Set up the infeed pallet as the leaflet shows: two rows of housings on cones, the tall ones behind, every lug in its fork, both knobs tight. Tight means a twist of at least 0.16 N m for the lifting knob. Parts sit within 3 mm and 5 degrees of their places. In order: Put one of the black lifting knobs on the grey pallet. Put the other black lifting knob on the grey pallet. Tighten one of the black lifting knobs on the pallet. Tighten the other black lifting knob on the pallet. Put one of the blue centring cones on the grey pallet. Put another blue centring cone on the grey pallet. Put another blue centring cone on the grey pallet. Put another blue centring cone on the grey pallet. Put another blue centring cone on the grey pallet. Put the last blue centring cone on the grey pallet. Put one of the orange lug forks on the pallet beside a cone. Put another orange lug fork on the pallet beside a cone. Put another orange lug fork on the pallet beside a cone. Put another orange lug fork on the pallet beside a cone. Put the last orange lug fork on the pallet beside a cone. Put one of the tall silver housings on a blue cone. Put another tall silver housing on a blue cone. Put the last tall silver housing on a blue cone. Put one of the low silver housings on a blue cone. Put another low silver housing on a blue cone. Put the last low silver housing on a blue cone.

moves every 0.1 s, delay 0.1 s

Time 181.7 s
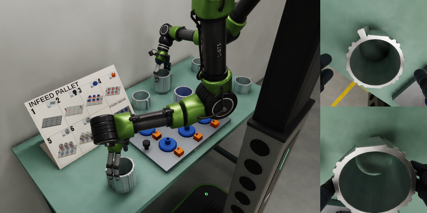C539 R498688557499600500553500585088t500449645i512554647m488554647e566609513 L461683400500600500519500598113t500566645i512435647m488436647e540618406

R484451451500517500500
R483457437500519500500
R486466427500519500500 L500500499
R491475422500520501500
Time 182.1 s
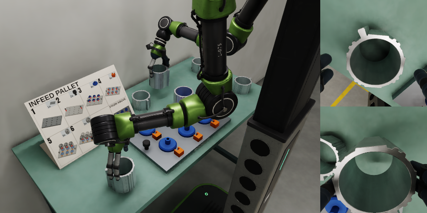C539 R493674542500600501567500574088t500449645i512554647m488554647e572614502 L461683399500600500519500598113t500566645i512435647m488436647e540618406

R499484420500520501500
R507491419499520501500
R516499420499520501500
R523505423499520501500
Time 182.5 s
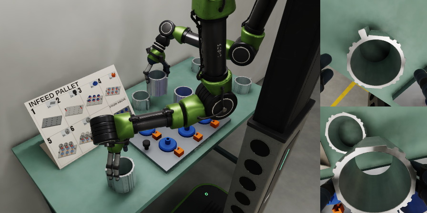C539 R493670517500600501582500558088t500449645i512554647m488553647e582619489 L461684399500600500519500598113t500566645i512435646m488436647e540618406

R528512431499519501500
R529515441499517501500
R524516457500513501500
R518513472500509500500
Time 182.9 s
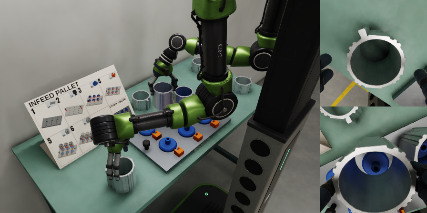C539 R501674496500600500592500540088t500449645i512554647m488553647e599620481 L461684399500600500519500598113t500566645i512435647m488436647e540618406

R510508485
R505503493499502500500
hold
hold
